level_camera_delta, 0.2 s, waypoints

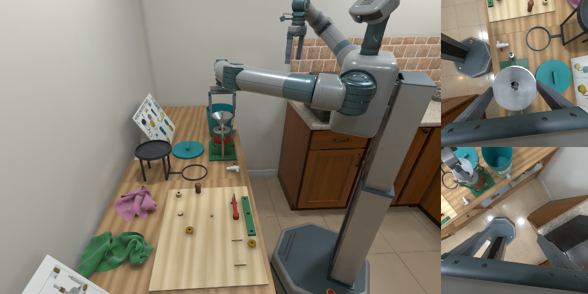R 393 257 1366, 0 100 0, 63 0 78, 128. L 5 532 1260, 1 98 -18, -100 0 -4, 116. Base. Camera 771, -1 51 86, 100 1 0

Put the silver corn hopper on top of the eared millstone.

R499500499500500500500 L499502500500500500490 B500500500
